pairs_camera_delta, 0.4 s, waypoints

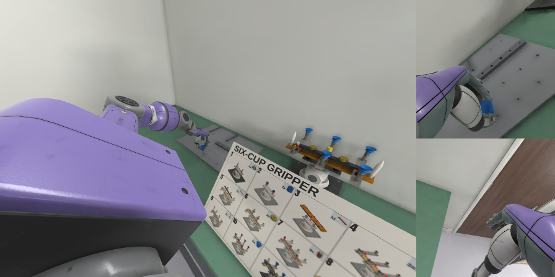R 460 216 -275, 0 85 52, 96 -15 25, 96, tips 15 -12 123, 21 106 124, 4 106 125, -13 107 122. L -31 49 793, 2 84 54, -83 32 -46, 18, tips 15 -29 124, 23 -62 125, 6 -63 125, -10 -40 62. Base. Head 63 32. Camera 516, 0 -85 -52

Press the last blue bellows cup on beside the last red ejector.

R: position x=+0 y=+0 z=+0 thumb thumb_x=+0 thumb_y=+0 thumb_z=+0 | L: position x=+1 y=-10 z=-5 rotation rx=-0.1 ry=+0.0 rz=+0.0 grip=-15 thumb thumb_x=+1 thumb_y=-17 thumb_z=-5 index index_x=-2 index_y=+10 index_z=-3 middle middle_x=+0 middle_y=+10 middle_z=-4 ring ring_x=+0 ring_y=-1 ring_z=-5 | base forward=+0 left=+0 turn_left=+0.0 | head pan=-0.1 tilt=+0.0
